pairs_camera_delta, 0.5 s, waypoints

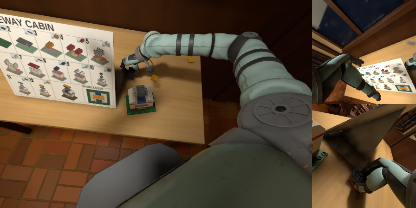R -120 -149 641, -11 41 91, -98 -18 -4, 27, tips 13 19 105, 18 58 106, 3 58 105. L -194 -196 165, -11 41 91, 49 82 -31, 81, tips 13 10 103, 18 -89 104, 3 -90 105. Base. Head -30 55. Camera 1269, 11 -41 -91

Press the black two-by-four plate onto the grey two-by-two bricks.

R: position x=+68 y=-14 z=-78 rotation rx=+3.9 ry=-13.4 rz=-30.7 grip=-15 thumb thumb_x=+1 thumb_y=+13 thumb_z=-3 index index_x=+0 index_y=-9 index_z=-2 middle middle_x=+0 middle_y=-4 middle_z=-1 | L: position x=+0 y=+0 z=+0 rotation rx=+0.1 ry=+0.0 rz=+0.0 | base forward=+0 left=+0 turn_left=+0.0 | head pan=+0.1 tilt=-0.1
